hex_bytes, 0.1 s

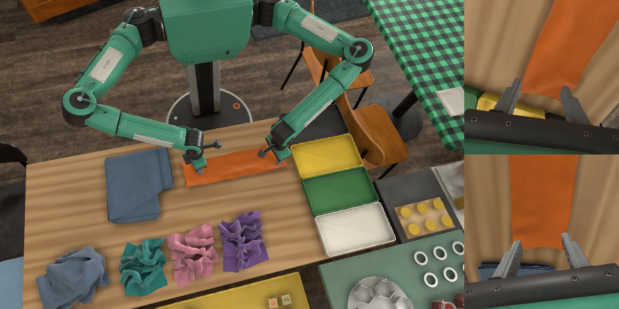R -104 1198 486, 0 100 -2, 45 -2 -90, 60. L 216 1199 535, 0 100 2, -45 -2 90, 60. Base. Camera 1293, 3 91 41, 100 -3 0

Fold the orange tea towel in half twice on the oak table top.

8607E280B7E67FE7297398597ED8057F37EE72873B800800800
